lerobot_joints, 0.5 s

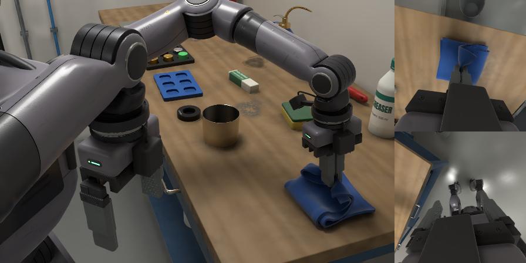R joints 114 3 -80 89 -66 101 -90, 339 34 1087, 0 0 -100, 0 -100 0, 94. L joints -57 131 44 78 112 -69 -26, 534 406 943, 14 1 -99, -68 -72 -11, 7. Torso joints 330. Camera 604 -294 1464, -38 75 -53, 90 45 -2
{"right_j1.pos": 113.7, "right_j2.pos": 3.0, "right_j3.pos": -79.8, "right_j4.pos": 88.7, "right_j5.pos": -66.2, "right_j6.pos": 101.0, "right_j7.pos": -89.9, "right_grip.pos": 100, "left_j1.pos": -57.3, "left_j2.pos": 130.6, "left_j3.pos": 44.3, "left_j4.pos": 77.7, "left_j5.pos": 111.7, "left_j6.pos": -69.1, "left_j7.pos": -25.9, "left_grip.pos": 7, "t1.pos": 329.7}

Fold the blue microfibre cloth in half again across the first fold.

{"right_j1.pos": 113.6, "right_j2.pos": 3.1, "right_j3.pos": -79.9, "right_j4.pos": 88.8, "right_j5.pos": -66.3, "right_j6.pos": 100.9, "right_j7.pos": -89.8, "right_grip.pos": 100, "left_j1.pos": -59.5, "left_j2.pos": 131.6, "left_j3.pos": 42.2, "left_j4.pos": 74.9, "left_j5.pos": 113.1, "left_j6.pos": -65.2, "left_j7.pos": -28.4, "left_grip.pos": 5, "t1.pos": 331.0}
